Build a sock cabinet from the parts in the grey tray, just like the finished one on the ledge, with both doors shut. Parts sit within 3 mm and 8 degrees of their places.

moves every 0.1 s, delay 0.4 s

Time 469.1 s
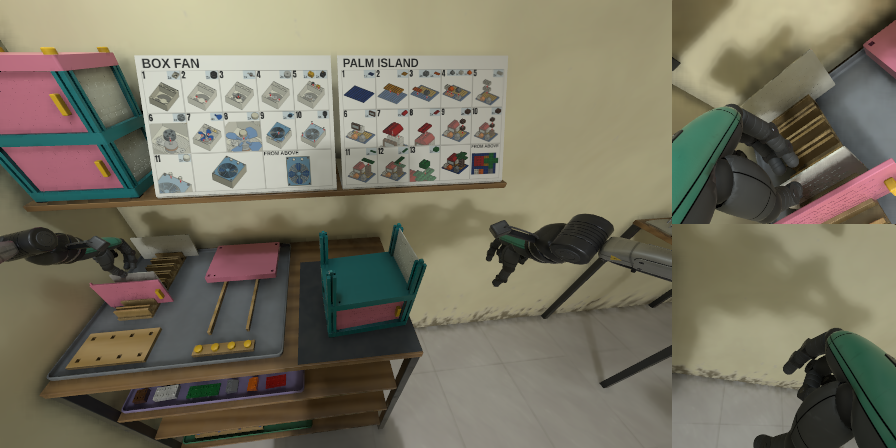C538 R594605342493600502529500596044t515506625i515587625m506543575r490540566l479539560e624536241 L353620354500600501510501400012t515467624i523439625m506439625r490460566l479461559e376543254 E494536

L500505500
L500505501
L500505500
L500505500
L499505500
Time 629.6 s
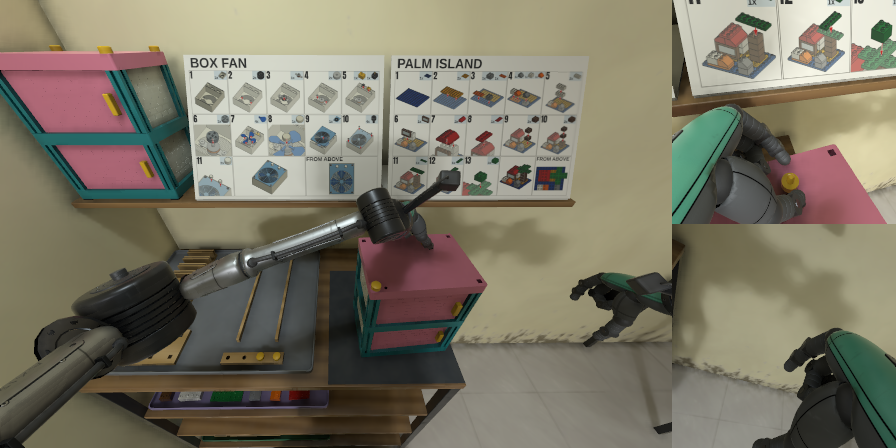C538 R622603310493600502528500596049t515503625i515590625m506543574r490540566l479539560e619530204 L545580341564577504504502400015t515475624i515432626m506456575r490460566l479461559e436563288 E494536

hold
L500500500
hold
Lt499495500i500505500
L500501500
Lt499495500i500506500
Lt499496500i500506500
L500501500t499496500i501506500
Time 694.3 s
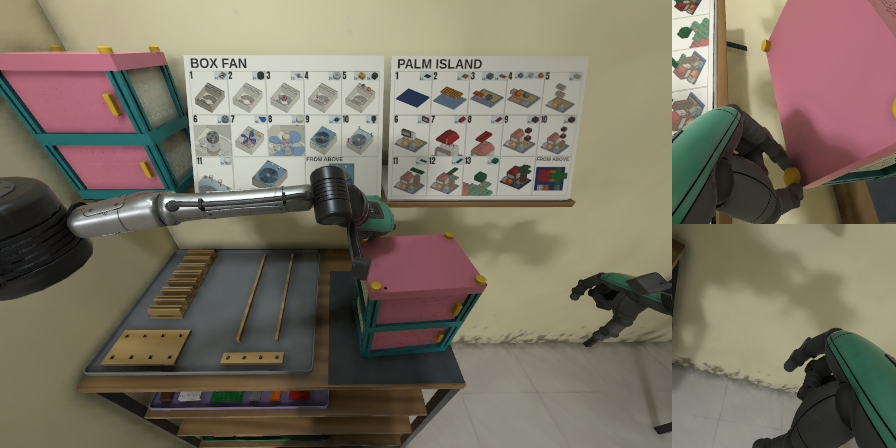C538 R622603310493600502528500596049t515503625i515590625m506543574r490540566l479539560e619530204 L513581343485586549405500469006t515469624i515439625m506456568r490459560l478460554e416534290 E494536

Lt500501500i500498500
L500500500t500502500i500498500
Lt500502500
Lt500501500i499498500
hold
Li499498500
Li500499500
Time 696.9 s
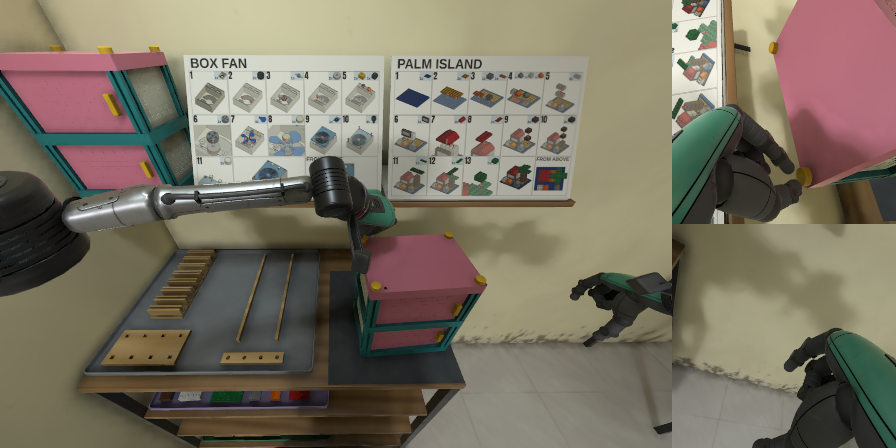C538 R622603310493600502528500596049t515503625i515590625m506543574r490540566l479539560e619530204 L513578343485586549405500469000t515463624i516446624m506456573r490460565l479461559e416533290 E494536

L499502499m500500497r500500497l501500497
L500503500m500500497r500500497
L500503500t500503501i499495501m500501504r500500502l500500503
L500503500m500501504r500501503
L499503500i499495501
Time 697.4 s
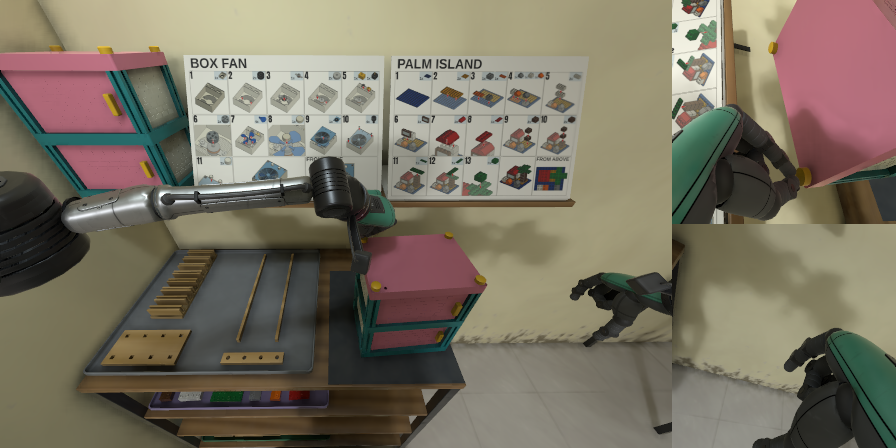C538 R622603310493600502528500596049t515503625i515590625m506543574r490540566l479539560e619530204 L513579343485586549405500469000t515460623i517448624m506456570r490460562l479461556e416533290 E494536

L500504501t500501501i499495502m500499502r500500502
L500505501i499495502
L500500500i499494502
Li499493502r500500501
Li499494502
Li500501500
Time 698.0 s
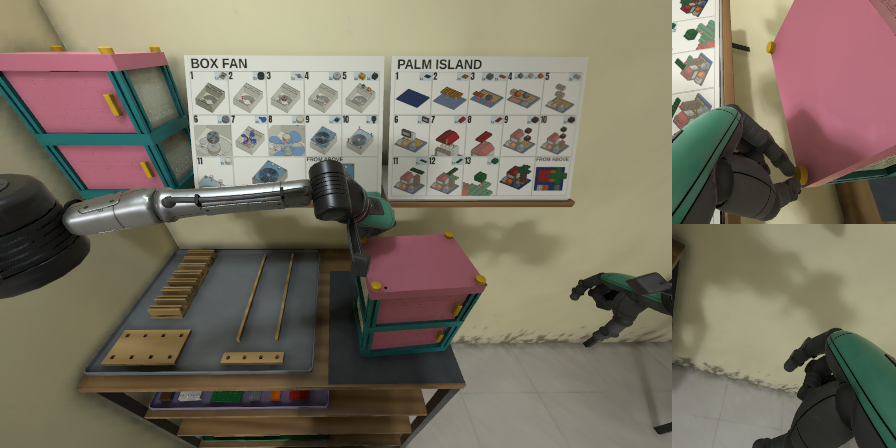C538 R623603310493600502528500596049t515503625i515590625m506543574r490540566l479539560e619530204 L513579343485586549405501469000t515463624i516446624m506456574r490460565l479461559e416534290 E494536

L500499500
Li500503499
Li500502499
hold
hold
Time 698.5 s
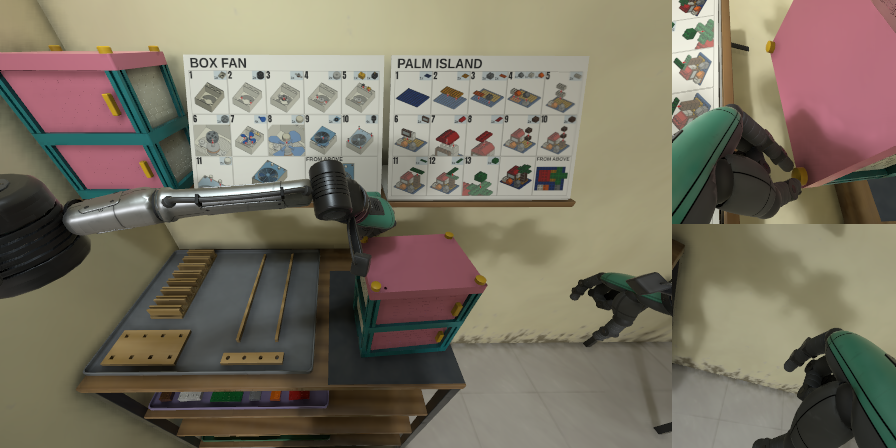C538 R622603310493600502528500596049t515503625i515590625m506543574r490540566l479539560e619530204 L513579343485586549405500469000t515463625i516441626m506456574r490460566l479461559e416534289 E494536

L500501500
L500502500
hold
L499502500
L499502500
L500503500
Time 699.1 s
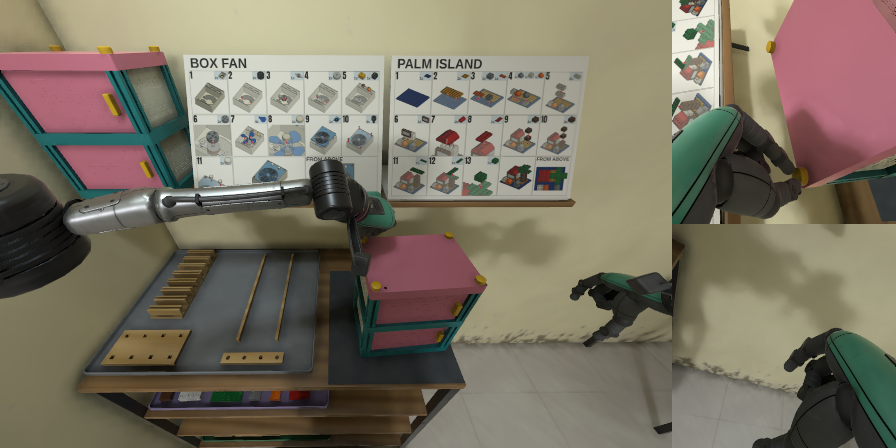C538 R622603310493600502528500596049t515503625i515590625m506543574r490540566l479539560e619530204 L513579343485586549405500469000t515463625i516444625m506456574r490460566l479461559e416534290 E494536

L500503500
L500503500
L500504500
Li500499501
L499505500
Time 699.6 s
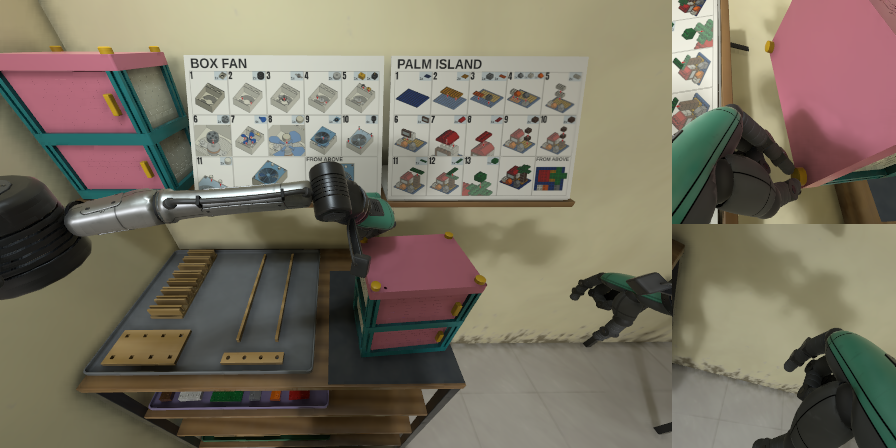C538 R622603310493600502528500596049t515503625i515590625m506543574r490540566l479539560e619530204 L513580343485586549405501469000t515463625i516443625m506456574r490460566l479461559e416534290 E494536

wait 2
Rt500498499i500502500 L499504501
Rt500493499i500507500 L499502501t502500500
Rt500488499i500512499 L499499501t502499499
Rt500487499i500512499 L499496500i500500499
Ri500508499 L496493499
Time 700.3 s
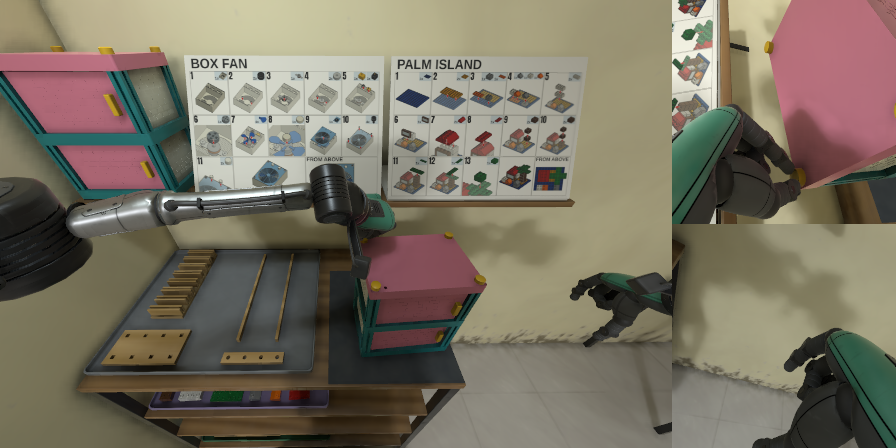C538 R622603310493600502528500596049t515503625i515591625m506543574r490540566l479539560e619530204 L513580343485586549405501469000t514463625i516443626m506456574r490460566l479461559e416534290 E494536

L492491497
L484491492t499501501
L477493488
L471496485500501500500
L468499484499502500500t500504500i500496500
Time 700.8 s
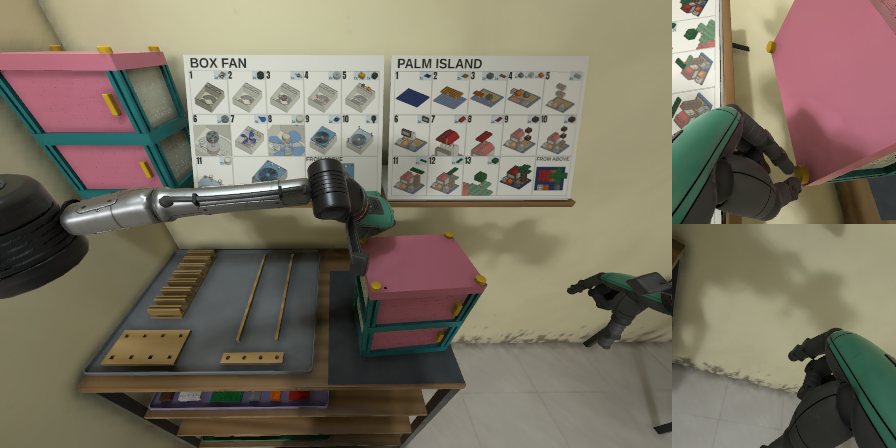C538 R622603310493600502528500596071t515488623i515605624m506543574r490540566l479539560e619530204 L512578342485586549405500469000t516462624i516443625m506456574r490460566l479461559e414533289 E494536

L467505482498504500500t500509500i499490501e466499479
L467509481498505500500t500514500i499486501
L467512480498506500500t500517500i499483500
L467514480497506500500t500518500i500483500
L469517480497505500500t500518500i500482500
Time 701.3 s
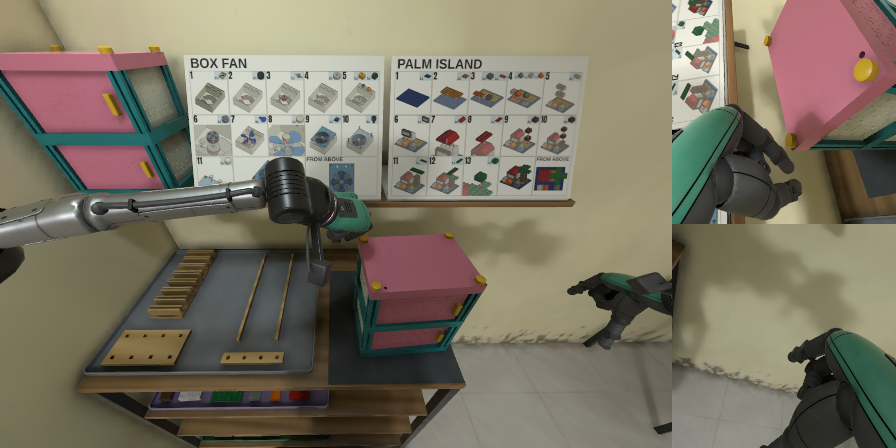C538 R622603310493600502528500596071t515488623i515604624m506543574r490540566l479539560e619530204 L496577334487586548404501473007t515469625i516437626m506456574r490460566l479461559e400533281 E494536

L471519481497504500500t500518500i500483500
L475521481498503500500t500518500i500483500
L479522482t500518498i500483498
L482522483
L485521484
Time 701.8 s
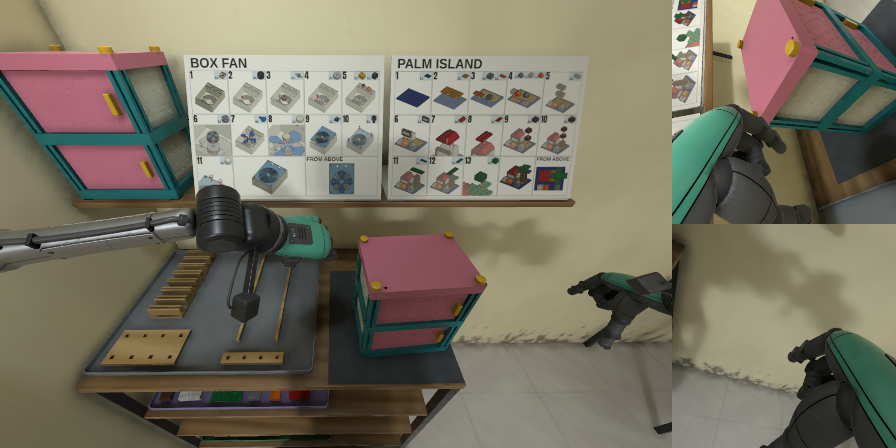C538 R623603310493600502528500596071t515488623i515604624m506543574r490540566l479539560e619530204 L481584324491588547402500481045t515494625i515412626m506456574r490460566l479461559e384536267 E494536

L488516488
L492510492
L496505496
hold
hold
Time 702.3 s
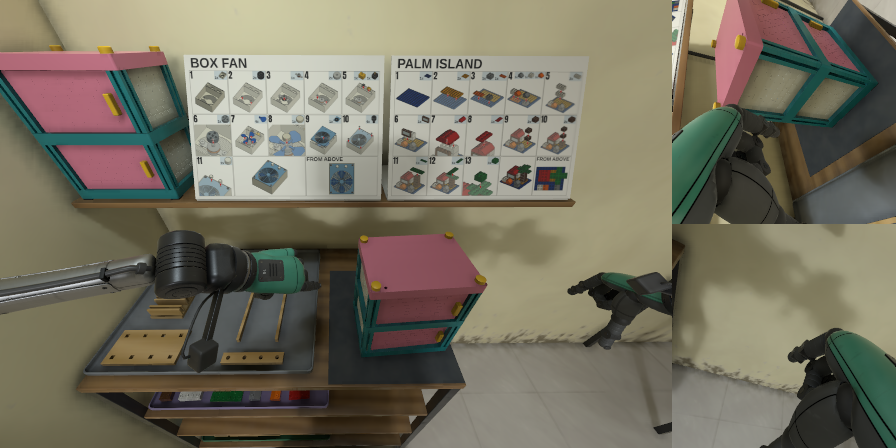C538 R623603310493600502528500596071t515488623i515604624m506543574r490540566l479539560e619530204 L472595316492588546402500482071t515512623i515395624m506456574r490460566l479461559e377540256 E494536

hold
hold
L500500500
hold
hold
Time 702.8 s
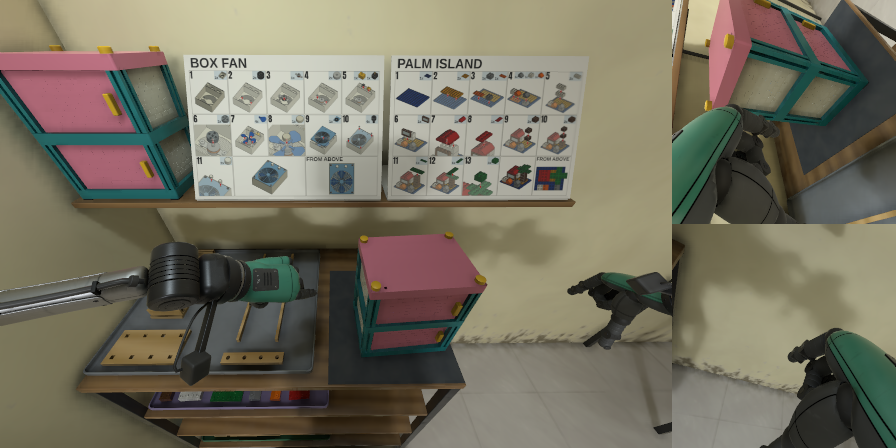C538 R622603310493600502528500596071t515488623i515604624m506543574r490540566l479539560e619530204 L471596315492589546402500482071t515512623i515395624m506456574r490460566l479461559e376540255 E494536

hold
hold
hold
hold
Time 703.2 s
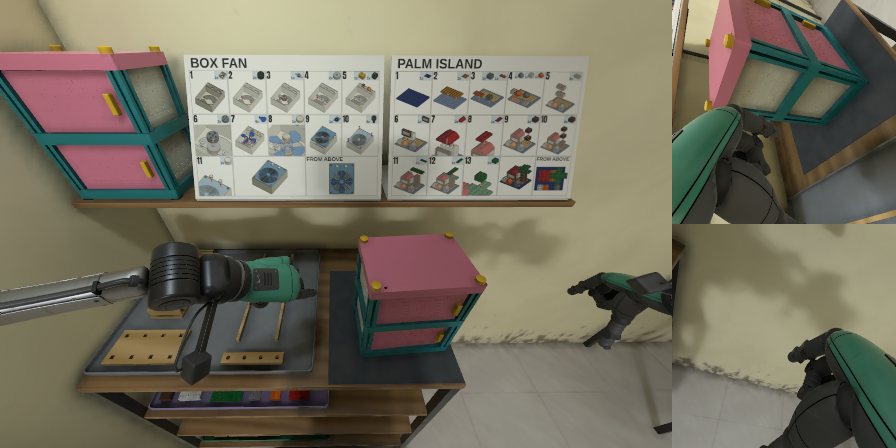C538 R622603310493600502528500596071t515488623i515604624m506543574r490540566l479539560e619530204 L471596315492589546402500482071t515512623i515395624m506456574r490460566l479461559e376540255 E494536

hold
hold
hold
hold
hold
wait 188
done
